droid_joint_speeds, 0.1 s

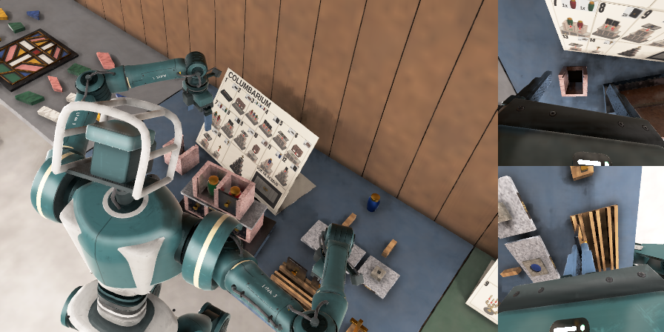R joints 60 124 -70 132 -81 75 -64, 208 -467 103, 0 0 -100, -96 27 0, 5. L joints 102 21 -91 75 -80 96 -157, 532 95 191, 1 0 -100, -51 -86 -1, 104. Torso joints 345. Base. Camera -486 -507 1308, 61 25 -75, 42 -91 4

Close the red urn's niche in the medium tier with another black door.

[0.25, -0.01, 0.47, -0.06, 0.34, 0.61, 0.02, 1.00, -0.02, 0.01, -0.01, 0.02, -0.01, -0.02, 0.01, 0.06, 0.010, 0.000, 0.000, 0.00]
